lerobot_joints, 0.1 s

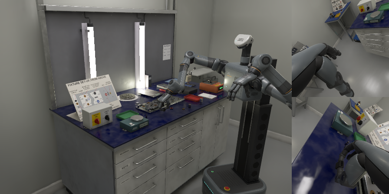R joints 96 61 -118 107 48 -33 82, 634 -129 42, 0 1 -100, 97 24 0, 5, tips 17 30 107, 25 59 109, 6 45 64, -13 42 57. L joints -14 76 56 126 88 -98 22, 405 452 326, 0 0 -100, -100 0 0, 96, tips 17 13 122, 29 -106 123, 6 -107 125, -18 -107 121. Torso joints 639. Base. Camera 1213 1513 733, -24 -92 -32, -97 25 0
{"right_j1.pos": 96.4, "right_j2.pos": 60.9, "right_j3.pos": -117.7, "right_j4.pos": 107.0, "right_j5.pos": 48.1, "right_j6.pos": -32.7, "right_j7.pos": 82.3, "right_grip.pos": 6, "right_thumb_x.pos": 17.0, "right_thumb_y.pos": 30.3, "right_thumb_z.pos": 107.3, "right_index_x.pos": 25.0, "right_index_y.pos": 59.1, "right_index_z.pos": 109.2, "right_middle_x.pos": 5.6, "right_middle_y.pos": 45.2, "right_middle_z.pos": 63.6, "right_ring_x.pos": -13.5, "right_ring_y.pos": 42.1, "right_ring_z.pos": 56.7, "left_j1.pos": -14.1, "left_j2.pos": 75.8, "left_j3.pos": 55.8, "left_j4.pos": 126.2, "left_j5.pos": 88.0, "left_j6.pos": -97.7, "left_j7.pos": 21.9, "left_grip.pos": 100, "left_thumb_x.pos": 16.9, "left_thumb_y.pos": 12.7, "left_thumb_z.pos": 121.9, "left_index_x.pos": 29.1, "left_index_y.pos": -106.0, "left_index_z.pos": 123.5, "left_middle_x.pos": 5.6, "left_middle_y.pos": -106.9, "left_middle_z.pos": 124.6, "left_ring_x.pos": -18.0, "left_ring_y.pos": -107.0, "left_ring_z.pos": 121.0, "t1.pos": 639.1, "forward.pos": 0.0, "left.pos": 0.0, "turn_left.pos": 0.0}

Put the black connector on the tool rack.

{"right_j1.pos": 99.9, "right_j2.pos": 61.4, "right_j3.pos": -120.5, "right_j4.pos": 103.8, "right_j5.pos": 54.7, "right_j6.pos": -28.8, "right_j7.pos": 75.9, "right_grip.pos": 0, "right_thumb_x.pos": 19.3, "right_thumb_y.pos": 43.1, "right_thumb_z.pos": 101.8, "right_index_x.pos": 24.1, "right_index_y.pos": 46.5, "right_index_z.pos": 102.3, "right_middle_x.pos": 5.6, "right_middle_y.pos": 45.2, "right_middle_z.pos": 63.5, "right_ring_x.pos": -13.3, "right_ring_y.pos": 41.4, "right_ring_z.pos": 57.1, "left_j1.pos": -14.2, "left_j2.pos": 75.6, "left_j3.pos": 55.7, "left_j4.pos": 126.4, "left_j5.pos": 87.8, "left_j6.pos": -97.6, "left_j7.pos": 21.8, "left_grip.pos": 100, "left_thumb_x.pos": 16.9, "left_thumb_y.pos": 12.7, "left_thumb_z.pos": 121.9, "left_index_x.pos": 29.1, "left_index_y.pos": -106.0, "left_index_z.pos": 123.5, "left_middle_x.pos": 5.6, "left_middle_y.pos": -106.9, "left_middle_z.pos": 124.6, "left_ring_x.pos": -18.0, "left_ring_y.pos": -107.0, "left_ring_z.pos": 121.0, "t1.pos": 640.5, "forward.pos": 0.0, "left.pos": 0.0, "turn_left.pos": 0.0}
